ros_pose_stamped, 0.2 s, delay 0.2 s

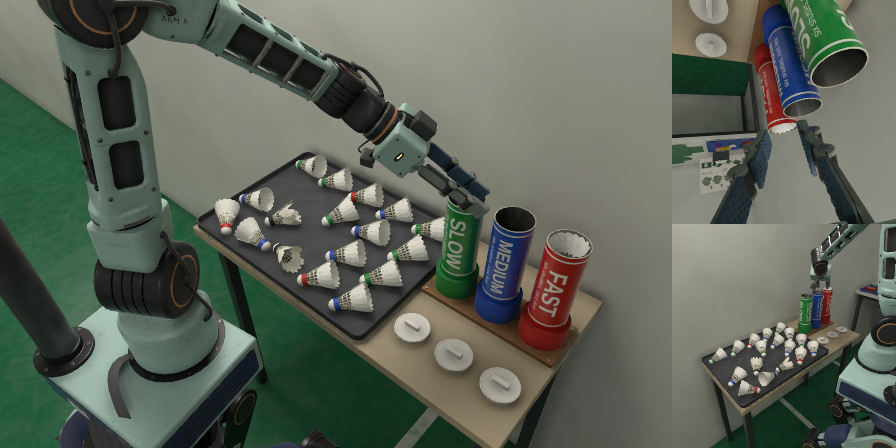R 439 -303 313, 27 -73 -63, 93 37 -2, 36. Camera -214 -517 845, 60 46 -66, 56 -82 -6
pose: {position: {x: 0.4388, y: -0.3025, z: 0.3127}, orientation: {x: 0.506, y: 0.748, z: -0.248, w: 0.351}}
gripper: {position: 0.0364}

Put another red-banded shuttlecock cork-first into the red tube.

pose: {position: {x: 0.4164, y: -0.2132, z: 0.2970}, orientation: {x: 0.515, y: 0.805, z: -0.167, w: 0.244}}
